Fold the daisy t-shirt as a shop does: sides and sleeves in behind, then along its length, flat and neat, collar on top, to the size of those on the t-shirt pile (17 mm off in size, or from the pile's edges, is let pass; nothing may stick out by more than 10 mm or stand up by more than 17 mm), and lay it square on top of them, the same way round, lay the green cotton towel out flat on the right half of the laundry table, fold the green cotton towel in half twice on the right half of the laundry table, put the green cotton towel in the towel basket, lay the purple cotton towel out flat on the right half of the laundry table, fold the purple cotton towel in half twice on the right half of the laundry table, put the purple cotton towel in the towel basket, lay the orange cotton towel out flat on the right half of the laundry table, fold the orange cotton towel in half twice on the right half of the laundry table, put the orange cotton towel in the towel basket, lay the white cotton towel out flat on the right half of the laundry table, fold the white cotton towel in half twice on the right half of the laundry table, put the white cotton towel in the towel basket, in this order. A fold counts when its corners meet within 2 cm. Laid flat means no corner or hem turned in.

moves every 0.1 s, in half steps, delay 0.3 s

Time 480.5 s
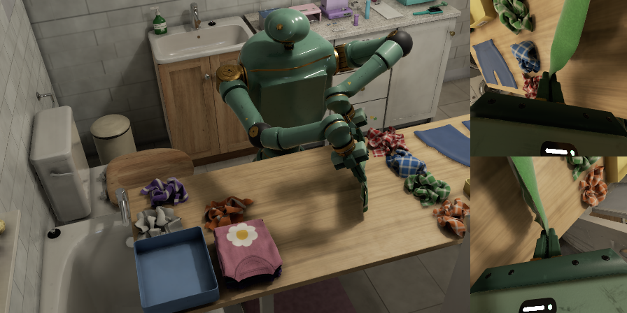C537 R585768555546587484586452484003e504746599 L596770611548588498414548516003e627689643

R460528507498500492500 L461528509500500492500
R458526506498498494500e455544510 L461528511498500494500
R460528507500498494500 L463528510498500494500
R461532509500500494500 L463528508498502494500
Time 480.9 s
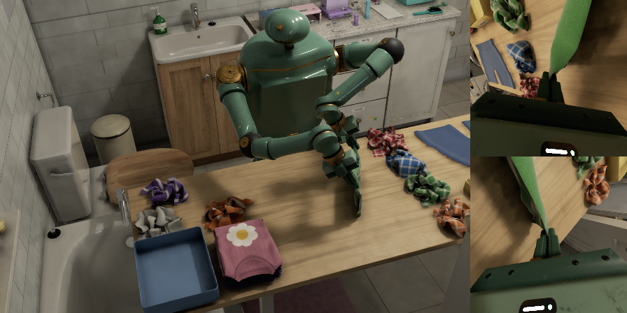C537 R579775556552584483583446484003e495757600 L591777611555584497417555515003e619692637

R459534509498500494500 L459530509499502496500
R457536510499500496500 L459534509499500496500
R461538509501500496500 L462534506499500496500
R463540508500500494500 L462536506499500496500
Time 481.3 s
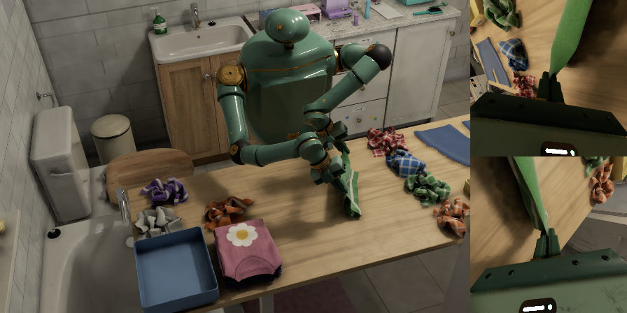C537 R571782557556581482580442485003e485766602 L583784613558581496420558515003e608695632

R463540508498500494500e474522511 L460536507498500494500e452534484
R463536508498500494500e459532526 L461534509498500494500e458544485
R463534508498500494500 L465530510498500494500e469546486
R464532506498500494500 L469526509498500494500e474544489
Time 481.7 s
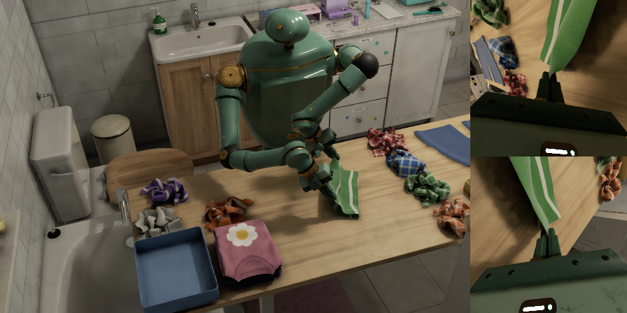C537 R562790559559579482578439486003e476773606 L575791614561579496422561514003e596700628

R466530505500500494500 L469524507498500494500e475544491
R467530507500500492500 L469524507498502494500e471548492
R468526505 L471524506498502494500e478546494
R474518503499500496500 L474518505499500496500e482538497
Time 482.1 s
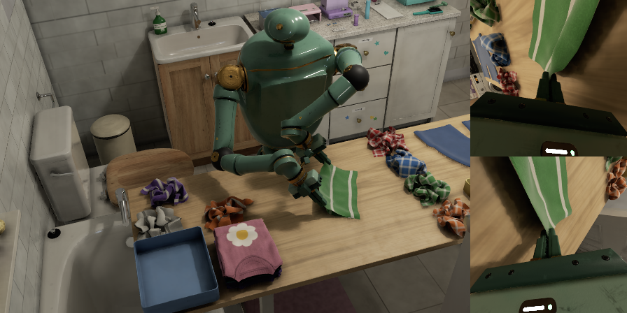C537 R554798560562576481575436486003e467780612 L567798616565576495425565513003e588710625

R480510503499500496500 L480512503e487530497
R487506504 L487508504499500498500e491522498
R492502502 L494502502e496512499
hold
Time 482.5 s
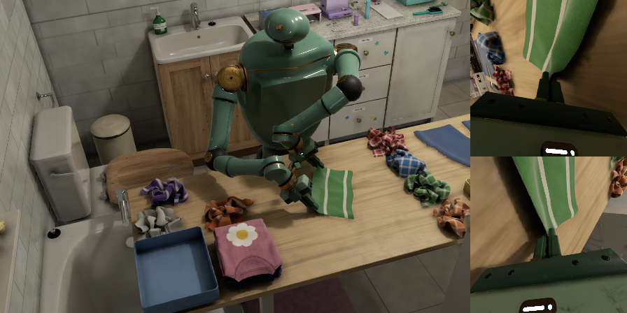C537 R548802561565574481573433486003e461783617 L561802617567574495427567513003e583719624

hold
hold
R500500500500500500527 L500500500500500500527
hold
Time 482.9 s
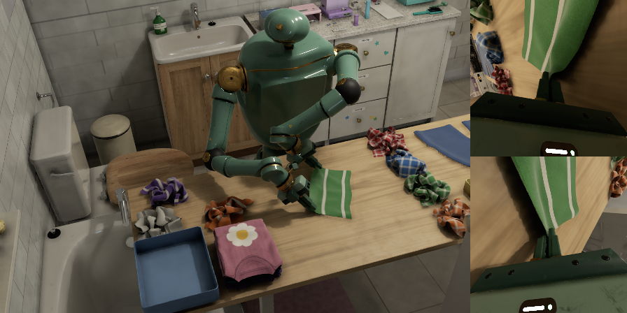C537 R547803561565573481572432487003e459784618 L560803617568573495428568513003e582722624

hold
hold
hold
hold
